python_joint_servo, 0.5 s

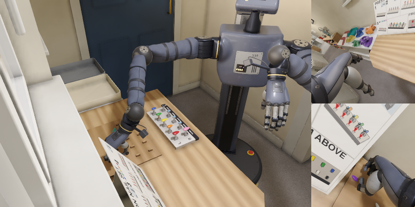R joints 100 58 -120 71 64 -56 76, 635 -529 61, 0 0 -100, 67 -75 0, 12, tips 18 27 107, 17 66 108, 6 44 74, -10 40 66, -22 39 59. L joints 82 15 -55 105 49 -115 66, 527 24 276, 0 0 -100, -100 0 0, 96, tips 15 12 123, 21 -106 124, 4 -106 125, -13 -107 122, -28 -104 102. Torso joints 631. Base. Camera 1306 -228 873, -79 -16 -59, -18 98 -2
right.servo_j([1.739, 1.007, -2.100, 1.245, 1.123, -0.975, 1.331])
right.gripper.move(0.012)
right.move_thumb(0.018, 0.027, 0.107)
right.move_index(0.017, 0.066, 0.108)
right.move_middle(0.006, 0.044, 0.074)
right.move_ring(-0.010, 0.040, 0.066)
right.move_little(-0.022, 0.039, 0.059)
left.servo_j([1.436, 0.265, -0.959, 1.829, 0.861, -2.007, 1.159])
left.gripper.move(0.096)
left.move_thumb(0.015, 0.012, 0.123)
left.move_index(0.021, -0.106, 0.124)
left.move_middle(0.004, -0.106, 0.125)
left.move_ring(-0.013, -0.107, 0.122)
left.move_little(-0.028, -0.104, 0.102)
torso.move(0.631)
base.move(0.000, 0.000, 0.000)

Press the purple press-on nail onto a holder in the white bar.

right.servo_j([1.672, 0.974, -2.147, 1.227, 1.064, -0.898, 1.434])
right.move_thumb(0.017, 0.027, 0.107)
right.move_index(0.018, 0.065, 0.108)
right.move_middle(0.006, 0.044, 0.073)
right.move_ring(-0.010, 0.040, 0.065)
right.move_little(-0.021, 0.039, 0.059)
left.servo_j([1.435, 0.265, -0.960, 1.830, 0.860, -2.006, 1.160])
torso.move(0.632)
